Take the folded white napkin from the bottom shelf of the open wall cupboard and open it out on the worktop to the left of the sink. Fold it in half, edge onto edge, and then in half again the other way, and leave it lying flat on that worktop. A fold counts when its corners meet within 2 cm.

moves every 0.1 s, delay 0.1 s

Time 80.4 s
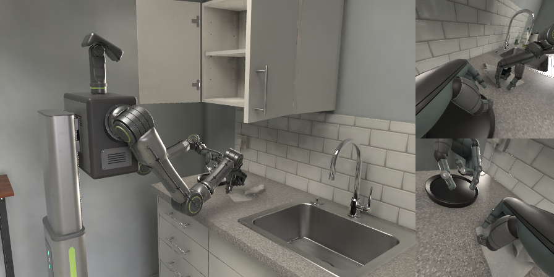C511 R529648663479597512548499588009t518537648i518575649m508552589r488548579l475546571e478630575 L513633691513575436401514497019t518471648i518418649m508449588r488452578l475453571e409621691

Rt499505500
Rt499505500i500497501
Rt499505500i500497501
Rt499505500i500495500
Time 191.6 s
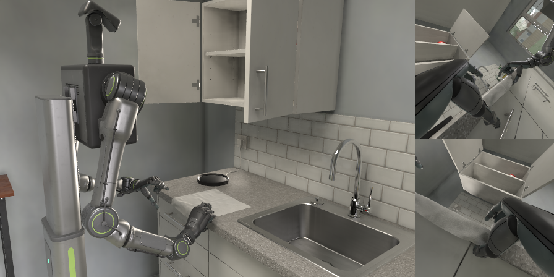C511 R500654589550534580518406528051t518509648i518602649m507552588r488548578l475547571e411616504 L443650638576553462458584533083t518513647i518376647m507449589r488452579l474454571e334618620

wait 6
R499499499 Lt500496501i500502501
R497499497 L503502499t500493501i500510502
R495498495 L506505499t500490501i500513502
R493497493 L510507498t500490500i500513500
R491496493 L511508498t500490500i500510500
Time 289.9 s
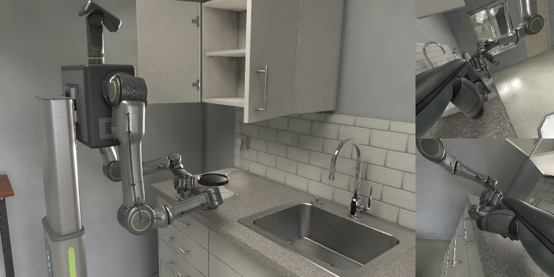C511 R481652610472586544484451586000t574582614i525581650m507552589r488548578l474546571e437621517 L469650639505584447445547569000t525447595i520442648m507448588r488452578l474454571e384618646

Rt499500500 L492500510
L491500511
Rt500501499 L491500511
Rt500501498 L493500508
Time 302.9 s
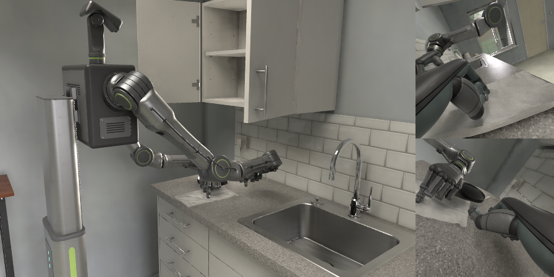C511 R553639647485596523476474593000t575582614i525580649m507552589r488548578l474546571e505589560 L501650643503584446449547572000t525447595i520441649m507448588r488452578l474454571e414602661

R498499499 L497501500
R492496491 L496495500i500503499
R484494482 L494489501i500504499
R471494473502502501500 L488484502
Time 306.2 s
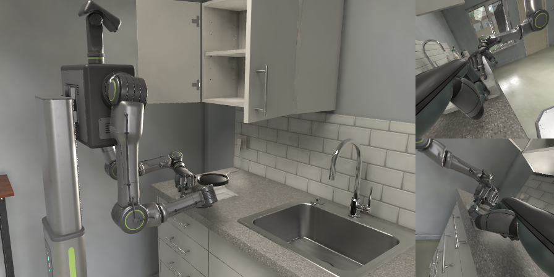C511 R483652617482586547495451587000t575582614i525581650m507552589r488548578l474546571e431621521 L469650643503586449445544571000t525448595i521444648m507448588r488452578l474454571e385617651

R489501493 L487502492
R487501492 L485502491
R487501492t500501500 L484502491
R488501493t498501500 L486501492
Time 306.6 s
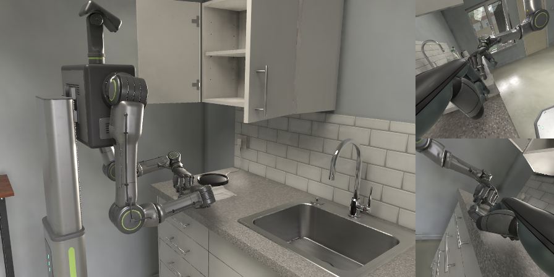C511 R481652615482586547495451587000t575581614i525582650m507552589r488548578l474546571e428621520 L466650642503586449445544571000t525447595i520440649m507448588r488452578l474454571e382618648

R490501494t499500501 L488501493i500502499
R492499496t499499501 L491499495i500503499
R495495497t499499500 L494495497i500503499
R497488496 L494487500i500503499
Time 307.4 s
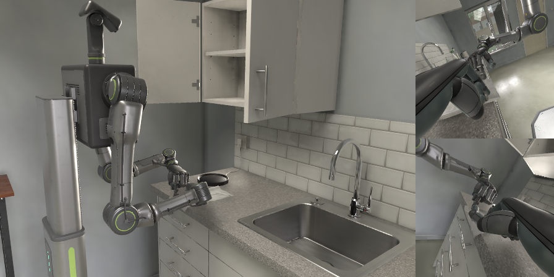C511 R477649612482586547495452587000t572581615i525580649m507552589r488548578l474546571e424621517 L461645640503586449445544571000t525447595i521444648m507448588r488452578l474454571e377619645

R491484483513507496500 L479490500496486486500
R488488483517509495500 L479494499495484484500
R487490483518510495500t501500499 L479496498495484483500
R487491483519510494500 L479497498495484482500
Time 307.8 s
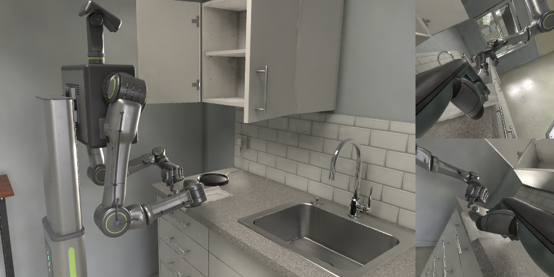C511 R476641607489580558498441581000t571582616i525580649m507552589r488548578l474546571e417619509 L455640640522582448442554561000t525447595i521444648m507448588r488452578l474454571e364621641

R488491484519510494500 L480497498495483482500
R491494487516509495500t501500499 L480497498495483483500
R494496491t502501499 L480497497495483483500
L483498498496486486500
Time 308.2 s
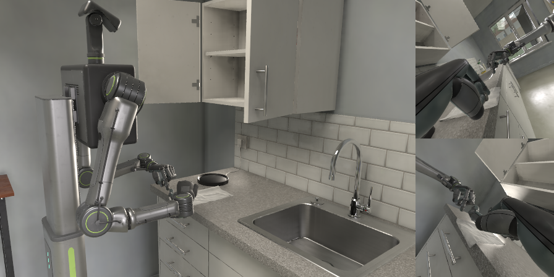C511 R473638603499569573502427569000t572582615i525580649m507552589r488548578l474546571e405615503 L451638640544574449444567549000t525447595i521444648m507448588r488452578l474454571e347621633

L489499498498491491500
Rt501500500
Rt501500500 L499500500
hold
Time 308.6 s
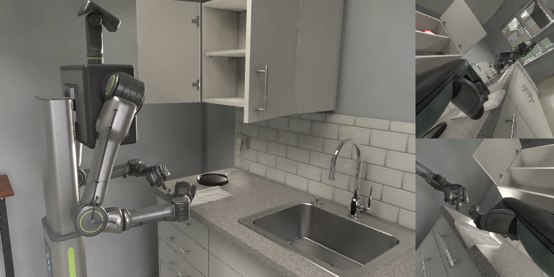C511 R472637601503564577503423564000t574582614i525580649m507552589r488548578l474546571e403614502 L446637640561565454448576539000t525447595i521444648m507448588r488452578l474454571e338620626

hold
hold
hold
L499499499
R499499499 L499499498
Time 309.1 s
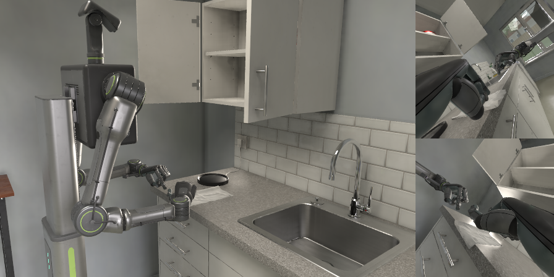C511 R472637601503564577503423564000t575582614i525580649m507552589r488548578l474546571e403614502 L446637640561564454448576538000t525447595i521444648m507448588r488452578l474454571e338620627

hold
hold
hold
hold
Rt501491508i499506502
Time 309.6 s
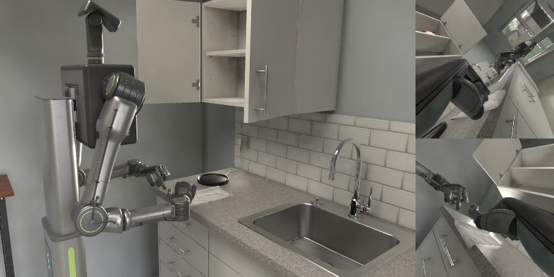C511 R472637601503564577503423564000t575582614i525580649m507552589r488548578l474546571e403614502 L446637639561565454448576538000t525447595i521444648m507448588r488452578l474454571e338620626

Rt495466524i498519503
Rt472440534i495535500
Rt451427526i494534497l501501500
Rt453440509i495521496
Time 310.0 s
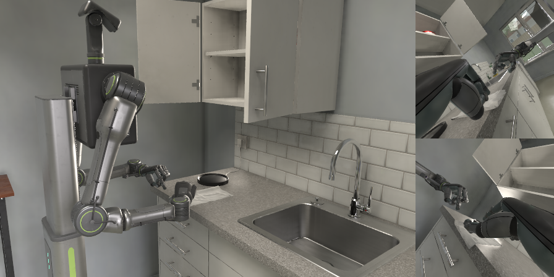C511 R472637601503564577503423564025t560537645i522608652m507552589r488548578l474546571e403614502 L446637639561565454448576538000t525447595i521444648m507448588r488452578l474454571e338620626

Rt476466499i497510497
Rt486483496i499504499
Rt493493498
hold
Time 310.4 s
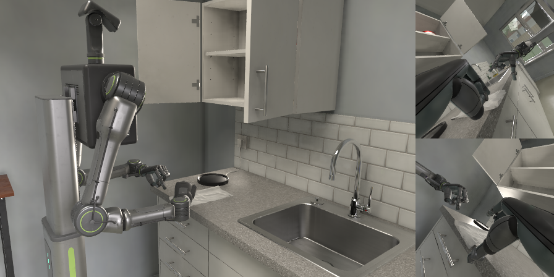C511 R472637601503564577503423564080t521489648i518623648m507552589r488548578l474547571e403614502 L446637639561565454448576538000t525447595i521444648m507448588r488452578l474454571e338620626

Li500499501
Lt499500511i498488504
Lt497510535i497466505
Lt495538550i498448502
Lt494558539i499450498l501500500
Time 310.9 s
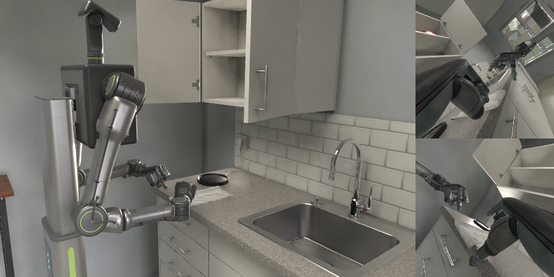C511 R472637601503564577503423564083t518488647i518624648m507552589r488548578l474547571e403614502 L446637639561565454448576538000t524448610i519431651m507448588r488452578l474454571e338620626

Lt496551517
Lt498530500i500479495
Lt500513498
hold
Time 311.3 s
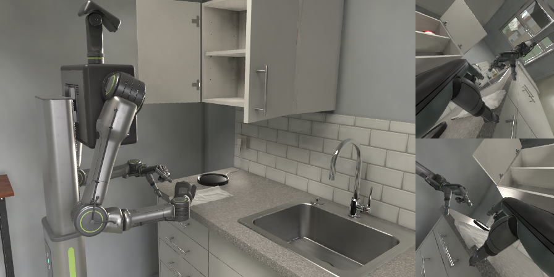C511 R472637601503564577503423564083t518488647i518624648m507552589r488548578l474547571e403614502 L446637639561565454448576538074t518507648i518383650m507448588r488452578l474454571e338620626

hold
hold
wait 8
R498506502504499499500t500506501i500493502 L499506498498498496500t500494501i500502500
R496514504508497498500t500509501i500489502 L499512496497497493500t500490501i500506500
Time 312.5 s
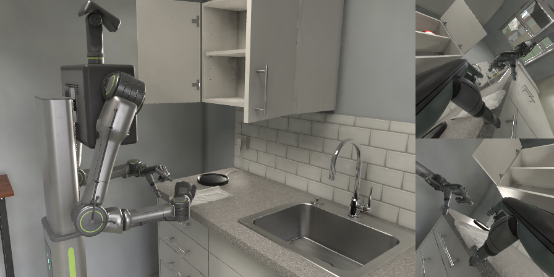C511 R472637601503564577503423564083t518488647i518624648m507552589r488548578l474547571e403614502 L446637639561565454448576538082t518513647i518379649m507448588r488452578l474454571e338620626

R494520506512496498500t500511501i500487501 L499517494495496490500t500488501i500508500
R494521506513496498500t500511500i500489500 L500518494495496489500t500489500i500509499
R494522506513496498500t500511500i500490500 L500519494495496489500t499490500i500509500
R495522506512496498500t500510500i500490500 L500519494496495489500t499490500i500510500
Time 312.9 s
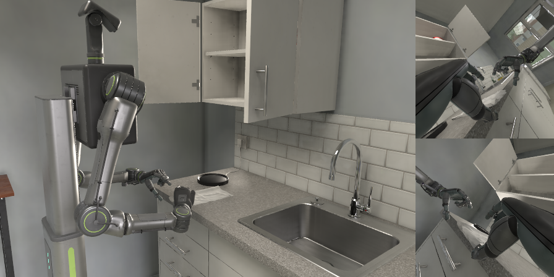C511 R470643604501554584499416554060t518502648i518608649m507552589r488548578l474547571e405615504 L447642638570555454455584532061t518498648i518390649m507448588r488452578l474454571e338619624

R495522507512496498500t500510500i500490500 L500519494496495489500t500489500i500510500
R496521508512496498500t500510500i500490500 L502518495496496489500t500489500i500511500
R498517510509497498500t500510500i500489500 L506515496497497492500t500490500i500511500
R501513512505498499500t500509500i500489500 L510512498498499495500t500490500i500511500
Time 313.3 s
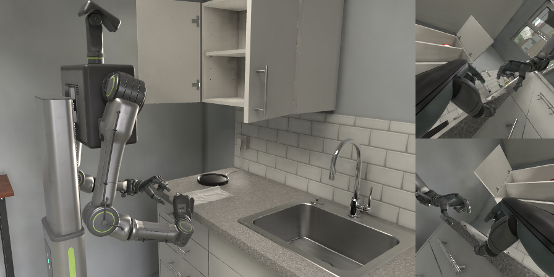C511 R469649606499541591494409541041t518514648i518595649m507552589r488548578l474547571e410617509 L448648636578543455465590526041t518485648i518404649m507448588r488452578l474454571e339619622

R504509514t500509500i500495500 L513509500t500491500i500505500
R506506514t500503500i500496500 L514506501t500498500i500505500
R507503513t500503500 L514504503t500497500i500504500
R507501511i500496499 L512502504
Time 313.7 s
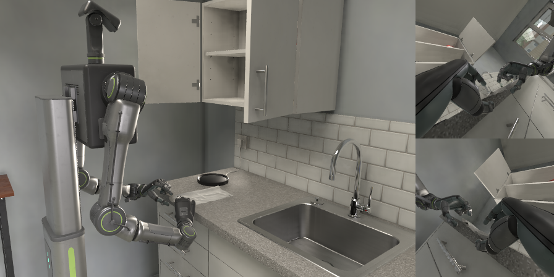C511 R470652611498539592493408538029t518523648i518587650m507551588r488548578l474547571e414619513 L452651636580540455468591524029t518477648i518412649m507448588r488452578l474454571e343620624

R508500510t501508498i501491498m500500498r500500498l501500498 L511501504t501487498i501512498m500500497r500500498l501499498
R507500508t500502500i499500500m500501500r501500500l501500500 L510499504t500499500i499501500m500499500r500500501l501500500
R505499506i500502501r500500501 L507499503t500501500i499498500m500500501r500500501
Ri499504501m500500501l500500501
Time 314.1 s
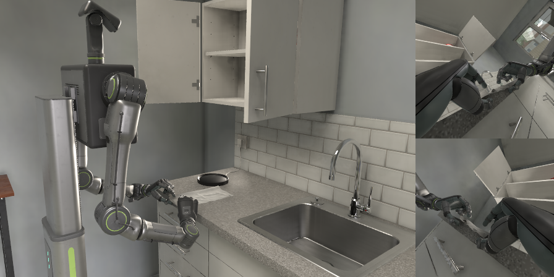C511 R473653614498539592493408539023t518527648i518583649m507552587r488548578l475547570e417620516 L456651638580540455468591525020t518471648i518418649m507448587r488452578l475454570e347621626

Ri500501500
hold
Lt499501500
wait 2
Rt499503500i500498500 Lt499499500i500501500
R499499499t499506500i500495500 L499500499t499496500i500504500
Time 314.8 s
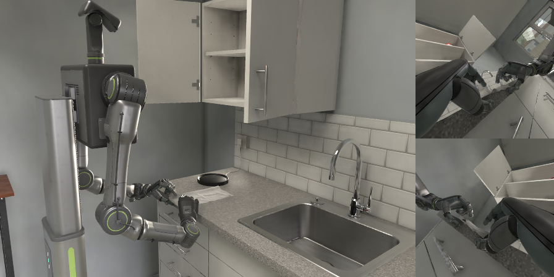C511 R473653615498539592494408539025t519526648i518585649m507552588r488548579l474547571e418620517 L457651638580541455467591525024t519474648i518415649m507448588r488452579l475454571e348621627

R499498499 L499501499
R498497499t499506500i500495500 Lt499496500i500504500
Rt499506500i500495500 L498500499t499496500i500504500
R498498499t499506500i500495500 L498500499t500496500i500505500
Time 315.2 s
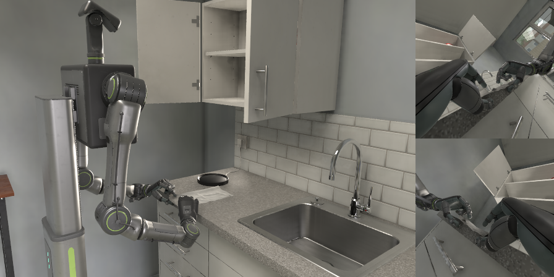C511 R473652614498539592494408539017t519531649i518580649m508551588r488548579l474547571e418620516 L457652638580541455467591525019t519470648i518418649m507449588r488452579l475454571e348621627

R499498499t499506499i500495500 Lt499496500
R499498499t499507499i500495500 Lt500496500i500505500
Ri500494500 Lt500496500i500505500
R499499499t499504500i500494500 Lt500496500i500505500
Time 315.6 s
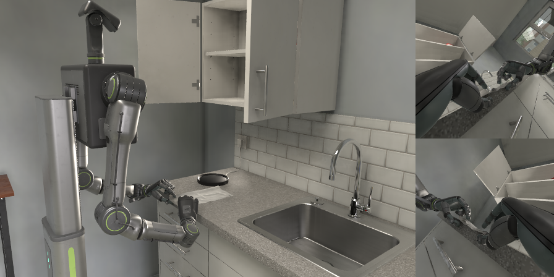C511 R473652614498539592493408539007t519538648i519574650m508551588r488548579l474547571e417620516 L456652638580541455467591525011t518465648i518424649m507449588r488452579l475454571e348621627

Rt499504500i501494500 Lt499496500i500505500
Rt499504500i501494500 Lt499496500i500505500
Rt499505500i501494500 Lt499496500i500505500
Rt499506500i501494500 Lt500495500i501505500
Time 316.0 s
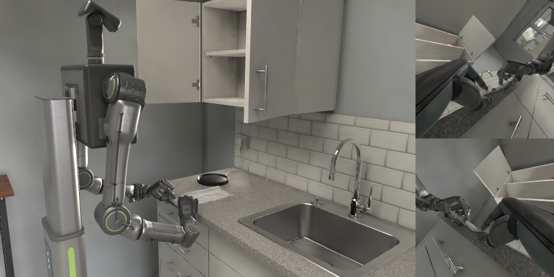C511 R473652614498539592493408539000t519542648i519566650m507551588r488548579l474547571e417620516 L456652638580541455467591525004t518461648i519430649m507448588r488452579l475454571e348621627

Rt499506499i501494499 Lt500495500i501506500
Rt499507499i501494498 Lt499495500i500506500
Rt498507499i500494498 Lt499494500i500506500
Ri500499500 Lt499494500i501506499
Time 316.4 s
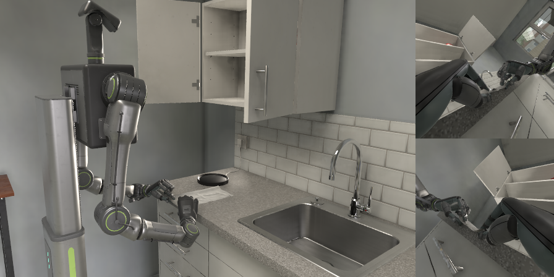C511 R473652614498539592493408539000t519545649i520563650m507551588r488548579l474547571e417620516 L456652638580541455467591525000t519456648i519436650m507448588r488452579l475454571e348621627

Rt499504499i500498500 Lt499493499i501506498
Rt499510497i501492498m500500499r500500499l501500499 Lt499492499
Rt500514495i502487495m500500496r500500496l501500497 Lt499493498r500500499
Rt500517494i503485494 Lt499489496i501510497m500500497r500499497l500499498
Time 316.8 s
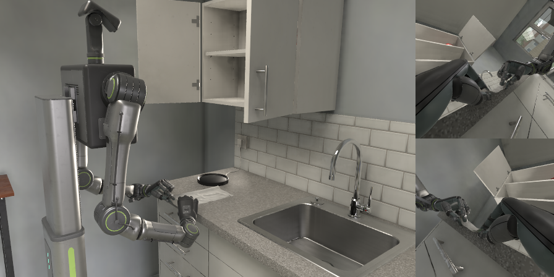C511 R473652614498539592493408539000t519546649i519563650m507552588r488548579l475547571e417620516 L456652638580541455467591525000t519454649i519437650m507448588r488452579l475454571e348621627

R500498500i502486495m500500496r500500496l501500497 L500498499499499500500t500486495i502514496m500500496r500500496l501500497
R499493500502502503500t500515495m500500496r500500497l501501497 L499494500496498500500i502513496l501499497
R498488499503504507500i502486495m500500496r500500497l501501497 L498489500492498499500m500500496r500500497l501499497
R499484500504506512500t500515495m500500496r500501497l500501497 L500485501489498500500m500500496r500500497l501499497
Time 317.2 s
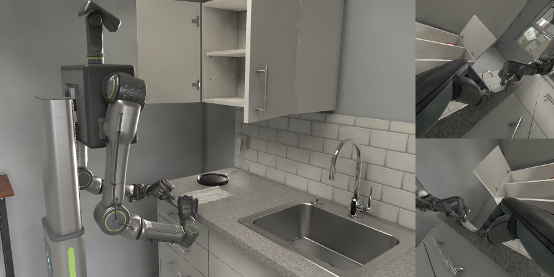C511 R473651614498538592495408538000t519546649i520562650m508552582r488548573l475547566e417620516 L456651638580540455467592522000t519454649i520438650m507448585r488452575l475453568e347621626

R501483500505507515500i502487496m500500496r500501497l500500497 L501484502486498501500m500500496r500500497l500500497
R503483502504507516500t500513496i502489496r500501497l500500497 L504484503485498503500t499489496i501509497m500500496r500499497l500500497
R505483503503507516500t499509497i501492497m500501498r500501497l500501498 L505484504485498504500t499490497i501508498m500500496r500499497
R506483504500506515500i501493498m500501500r500502499l500501500 L507484505486499506500t499491497i501506498m500499498l500499499
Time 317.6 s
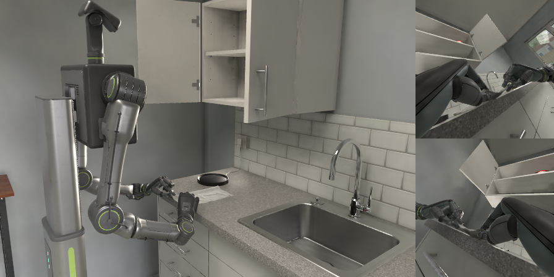C511 R474646615499534594513407534000t519546649i519563650m508552577r488549569l475548563e412619516 L457646638580534451465593507000t519455649i520438650m507448579r489452571l475453564e347620624

R507484504499504514500t499508498m500501502r500501501 L508484505487500508500m500499501r499499500l500499500
R508483505497503514500l501500502 L509484506487501509500i501506498l500500501
R509484505497502513500m500500502r500500502 L510484506487502510500i501506498m500500502
R509484505496502513500 L510485507487502510500r500500501
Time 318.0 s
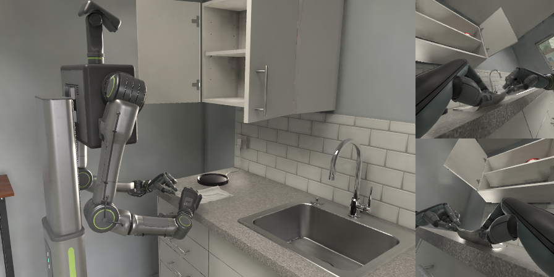C511 R476640616497535594530411534000t518547649i519563650m508553579r488550570l475548563e407618517 L460641640577533446456590493000t519456649i520439649m507447579r488451571l474452564e348620623

R508485504497502512500m500499501 L509486506488501509500t500489497l501500501
R505489503498502508500l500499501 L505490504492500506500
Rm500500501
R500497500 L500498500498500501500m500500501
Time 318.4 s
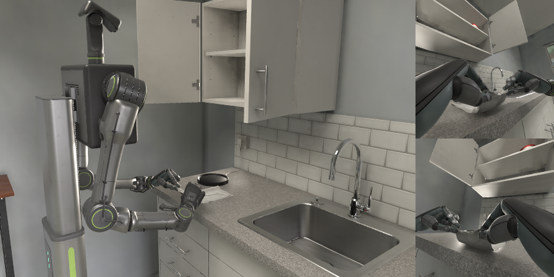C511 R479636618494538592541417537000t518547649i519563650m508552580r489550571l475548565e406618518 L463637642573534440448584483000t519456649i520439649m507448580r488451571l475452565e349621624

hold
L500499499500500500500
hold
hold
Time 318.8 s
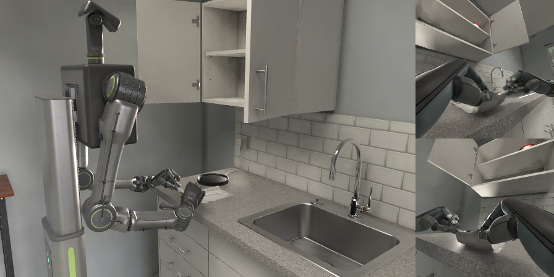C511 R479636618495538592542417537000t518547649i519563650m508552581r489550571l474547565e405618518 L463637642573533440448583483000t519456649i520439649m507448581r488451572l475452565e349621624

hold
R500498500499500501500 L499499500499500501500
R504494502496500506500 L504495503496501506500
R509490505493500511500 L509490507492501512500
R513485508490501514500 L513486509489501517500
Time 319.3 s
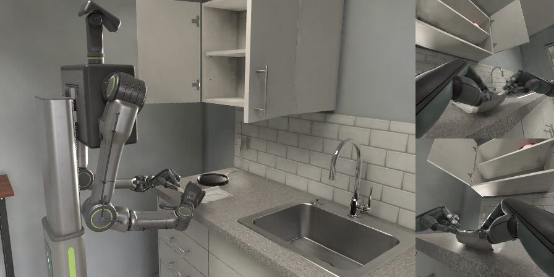C511 R479636618494539592543418538000t518547649i519563650m508552581r489550571l474547565e405618518 L463636642572534440446582482000t519456649i520439649m507448581r488451572l475452565e349620623

R515484509489501515500 L515484511487501519500
R516483509489502516500 L515484511486500520500i501507498
R516483508489502516500 L516484511486500520500t499488497m500500499
R516484509488502517500t500509497i501492497m500500499 L516486511487499519500t500487496i502509497m500500498r500499498l500500499
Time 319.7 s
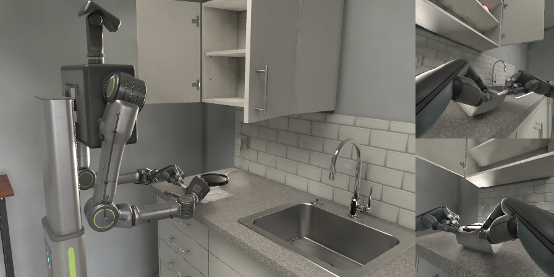C511 R483632621487548587556431546000t518547649i519563650m508552581r489550571l474547565e407618520 L467632645563539433431567473000t519456649i520439649m507448581r488451572l475452565e351621626

R517485509487502517500t500508498i501493498l500501499 L516486511488499519500t500486496m500500497l500499498
R517487510486502517500t500509497i501491497 L516488511489499518500t500486496i502512496m500500497r500499497
R518488511485502517500t500509497i502490497m500500499r499500499 L517489511490498518500t500485495i502513495m500499497r500499497l500499498
R519489511485502518500t500510497i502489497m500500498r499500498l500500499 L517490511491497518500m500499497l500499498
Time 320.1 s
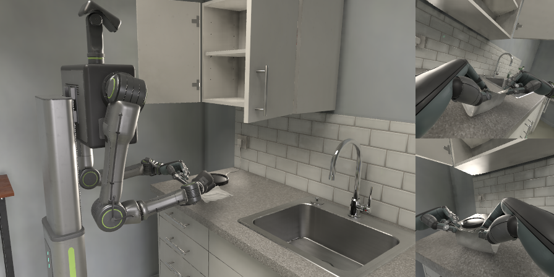C511 R489628624478556580568450554000t518547649i519564650m508552580r489550571l474548564e414620522 L472628648555542428418545464000t519454649i520437650m507447578r488450570l474451563e355621629

R519490511484502518500t500511496i502488496m500501497r500501497l500501498 L517491511492497518500r500499498
R519491511484502518500t501513496i502487496m500501497r500501497 L517492511492497518500
R519492512484502518500t501515496i502487496l501501498 L518493512492497518500t500488496i501513496
R521495513484501517500m500500498r500501498 L520495513493498518500i501512496
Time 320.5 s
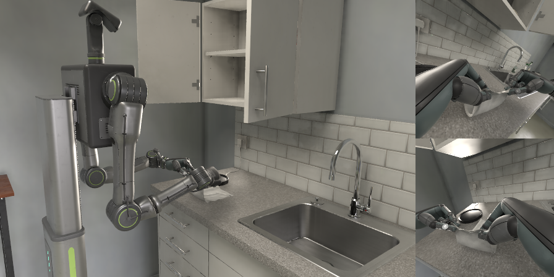C511 R494625627468563571576472559000t518546649i520562650m508553577r488550569l474549563e426621527 L477626651549544425413527459000t519453649i520437650m507446575r488449567l474450561e362621634

R523497514484501517500l500500499 L522497514495499519500t500490497i501511497
R525500516485500516500 L525500515497501519500t500491498i501508498m500501502r500501502l501501501
R526502517485500516500 L526502516499502519500m500501503r500501503l501501502
R526506517485499515500 L526504516500503519500t500489497i501508497m500501504
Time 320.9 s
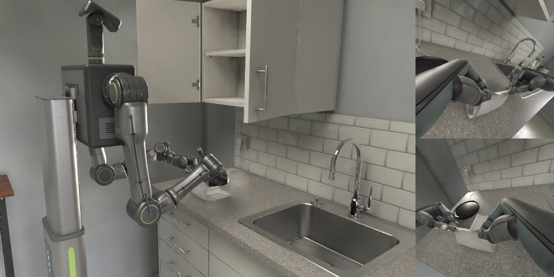C511 R500624631456566560580498560000t518547649i520563650m508553575r488551567l474550561e443621534 L484625656540548422410504456000t518454649i520438650m507447575r488449567l474450561e371620642

R525507517486499514500 L526506516501503518500i502511497m500500502
R524510516487498512500 L525509516503505517500t501489496i502512496m500499500r500500499
R523512515488497511500 L524511515505506515500t500488496i502513496m500499498l500500499
R522515515488496509500 L523513514506507514500t500487496i502514496m500499497r499499498l500499498
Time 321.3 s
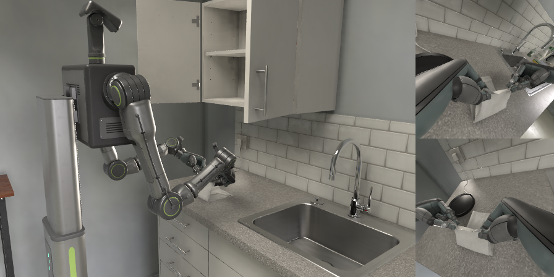C511 R509627637442566548577524559000t518547649i520563650m508553575r488551567l474549561e461617542 L493628661525555420410483460000t518453649i519436650m507447579r488450570l474451563e384617653

R521516514489496508500 L522514512506507512500r499499498
R514511510492497505500 L515510509505505508500t501486495i502514495
R507505505 Lm500500499r500499499
hold
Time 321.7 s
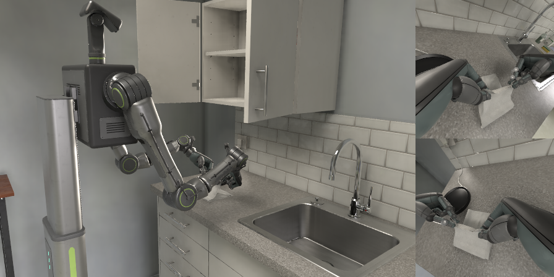C511 R516632641433565537571539559000t518547649i520563650m508553575r488551567l474549561e473612549 L500633666510562422410472466000t518453649i519437650m507446576r488449567l474450561e396611661

Rt500512496i501489496 Lt501489497i502511497
Rt500509497i501492497m500500502r500499501l501500501 Lt500491498i501508498m500501501r500501501l501501501
Rm500499503r500499503l501499502 Lm500501503r500501502l501501502
R500500500t500511497m500499504l501499503 L500500500m500501504r500501503l501501503
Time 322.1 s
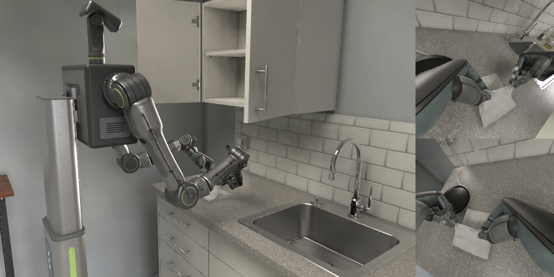C511 R516632641433565536570540558000t518546650i520562650m508553575r488551567l474549561e474612549 L500633666509563423410472466000t518454649i520437650m507446575r488449567l474450561e397611662

Rr500499503
Rm500500502 Lm500500502r500501502
Rl501500501
R500500500m500500501 L500499500501500501500m500500501l500501501
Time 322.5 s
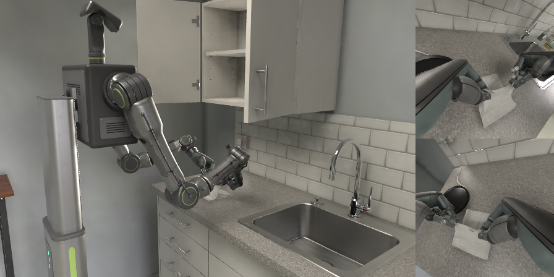C511 R517633641433565536570540558000t518545650i520561649m508552579r488549571l474548564e474612549 L501633666509563423410472466000t518453649i519436650m507448579r488450571l475452564e397611662

R504503503498500501500 L503503502504502502500
R507507506496500502500m500500501 L507506504507504504500
R510509509494499502500 L510508506509505505500
R511510510494499502500 L511509506510505505500
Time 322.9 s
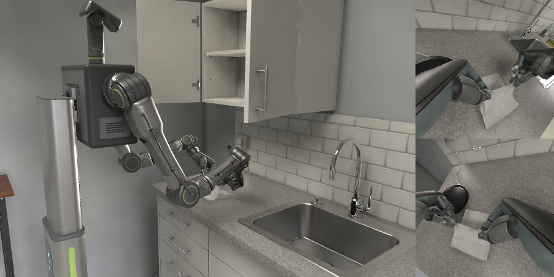C511 R518634642432565534570543557000t518545650i520561649m508552580r488549571l475548564e476611551 L502635667506567426410471467000t518453649i519436650m507448580r488451571l474453565e399610662

R511510510494499501500i501493498 L511509506510505505500
R511510509494499501500t500513496i501492497 L510509506510505505500
R510510509493499500500t501514496i502491497m500500499r500500499l500500499 L510509505510506504500
R510510509493499499500t501514496i502488496m500500497r499501498 L510509506510507502500i502510497
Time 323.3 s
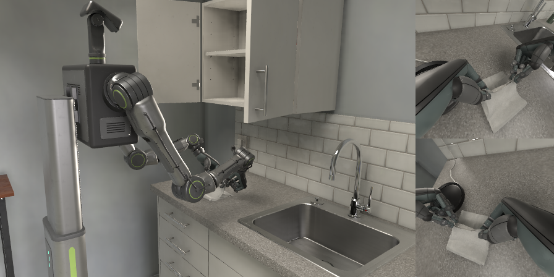C511 R522638645430566529568548555000t518547649i519563650m508552581r488549571l475548564e480608556 L506638670498574433410469469000t518453649i519436650m507448580r488451571l474453565e406607663

R510510509493499497500t501514496i502487496r499501497l500501498 L510509506510508501500
R510510509494499496500t501515495i502486495m500500497l500501498 L510509506510508500500t501491497i502511497l501499500
R509510510494499495500m500501497r500501498l500501498 L510510506510508499500t501489496i502511496m500500499r500499499l501499499
R508509509495499496500t501515496i502488496r500501498 L509509505509507499500i502512496m500500498r500499498l500499498
